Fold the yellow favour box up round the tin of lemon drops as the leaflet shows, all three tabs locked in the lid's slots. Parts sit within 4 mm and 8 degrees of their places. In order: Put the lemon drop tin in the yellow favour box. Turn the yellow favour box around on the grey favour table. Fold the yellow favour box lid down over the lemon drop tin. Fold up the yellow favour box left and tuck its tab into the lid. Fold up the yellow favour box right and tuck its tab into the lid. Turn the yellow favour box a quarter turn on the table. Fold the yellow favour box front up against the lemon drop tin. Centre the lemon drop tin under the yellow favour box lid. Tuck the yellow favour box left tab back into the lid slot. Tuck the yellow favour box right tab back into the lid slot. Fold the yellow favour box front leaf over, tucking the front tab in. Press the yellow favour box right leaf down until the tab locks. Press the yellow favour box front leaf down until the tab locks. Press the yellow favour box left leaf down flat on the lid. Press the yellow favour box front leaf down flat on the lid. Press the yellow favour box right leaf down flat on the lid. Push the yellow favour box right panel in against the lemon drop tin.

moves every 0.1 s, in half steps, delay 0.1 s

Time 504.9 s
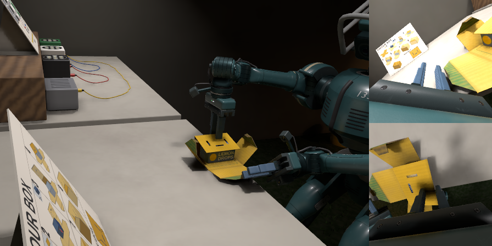C521 R533605499502600494461506592027e556569572 L549605447405509471486572568031e642569406

R502504494483500493500 L498468514514528481500
R504504496483500493504 L500474516514528481517
R501504496483500493500 L500482516514528481500
R502502494483498493504 L500488516514530481513
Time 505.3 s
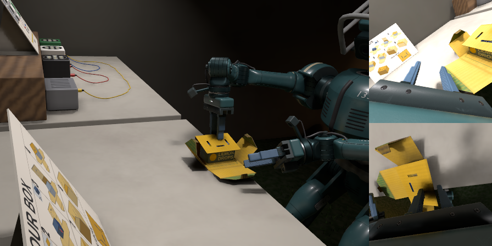C521 R534606498507598484461518591034e556571575 L548599449403522489506566575053e649563403

R502500494483500493500e500510521 L497494513514530481500e524484497
R504500493483500493505 L497496513513528482509e521464500
R502498491484500494500 L497498513513528482500
R502500494487500494503 L498500514514530481509
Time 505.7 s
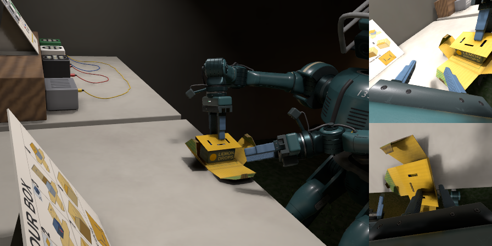C521 R534606497512595472463531587043e556574580 L548597452407535511530556577075e656557402

R502498494488500495500 L497500516514530481500
R501498496491500495500 L497500516516528482508
R500498497494500498500 L497498516516528482500
L495496514516528482509e469434547
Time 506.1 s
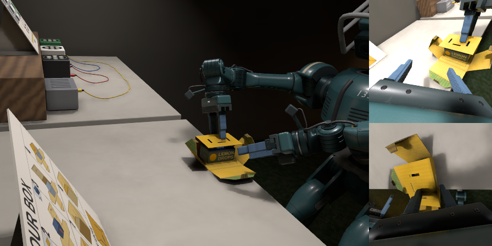C521 R535605496516592464464540584046e556577582 L547597455417544534553542574092e655544406

L494496516513528482500e466460539
L497504519513528479505e463486526
L497504521513528479500e463504518
L497508524514528481500
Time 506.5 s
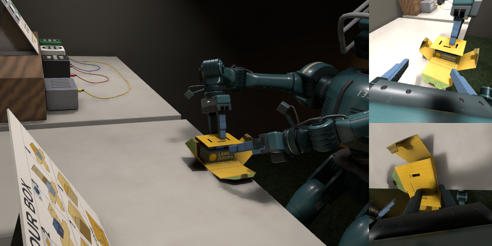C521 R535605496516591463464541584046e556577582 L546597458432549554571527565105e648534415

L492516530513528482500e451530510
L487526536513528482500
L483532544513526482500e438552512
L480534547513524485500
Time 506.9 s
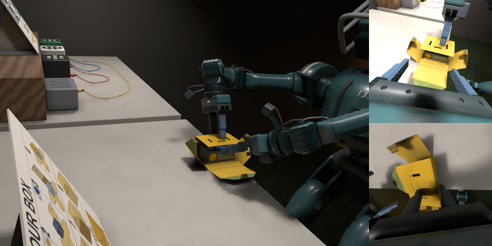C521 R535605496516591463464541584046e556577582 L544601465454552573587508549105e635542418

L481532545509516490500e453552511
L483528544505508494500
L484522539e479534506
L486518533500502500500
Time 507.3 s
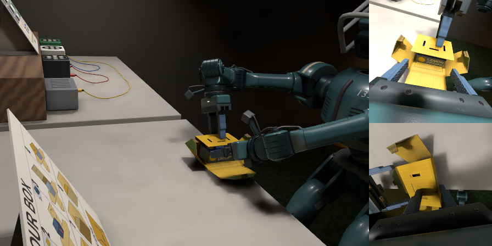C521 R535605496516591463464541584046e556577582 L541606474466550579592499540105e628550420

L490512520e493524499
L497504513
hold
hold
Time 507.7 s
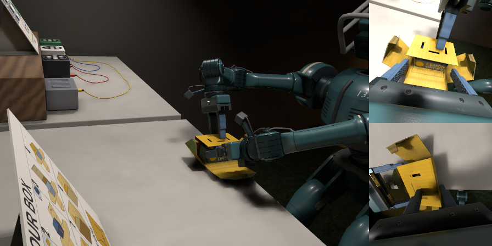C521 R535605496516591463464541584046e556577582 L539609479466550580592499539105e626554421

hold
L499502501
L498504506
L494508513
L491512519
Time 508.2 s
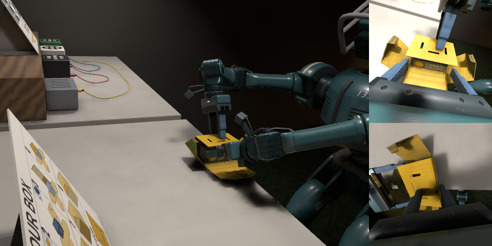C521 R535605496516591463464541584046e556577582 L539609479466550580592499539105e625555421

L489516525
L489518528
L490518526
L491516522
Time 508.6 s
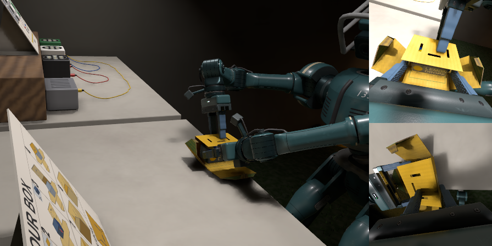C521 R535605496516591463464541584046e556577582 L537612484466550580592499539105e622557423

L492510515
L495506509
hold
hold
